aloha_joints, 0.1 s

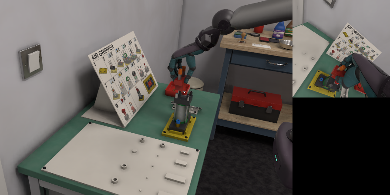R joints 60 2 59 110 -6 33 7, 507 -10 211, -1 1 -100, 100 -9 -1, 23, tips 16 27 124, 21 65 126, 5 65 125, -13 64 122, -28 61 109. Torso joints 634. Base. Camera 344 881 588, 27 -85 -46, -94 -33 6
[1.053, 0.036, 1.025, 1.912, -0.107, 0.578, 0.129, 0.24, 0.016, 0.027, 0.124, 0.021, 0.065, 0.126, 0.005, 0.065, 0.125, -0.013, 0.064, 0.122, -0.028, 0.061, 0.109, 0.634, 0.000, 0.000, 0.000]

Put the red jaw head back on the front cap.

[1.156, -0.016, 0.978, 1.940, 0.225, 0.586, -0.313, 0.08, 0.017, 0.061, 0.110, 0.020, 0.043, 0.118, 0.005, 0.056, 0.121, -0.013, 0.058, 0.120, -0.027, 0.061, 0.109, 0.634, 0.000, 0.000, 0.000]
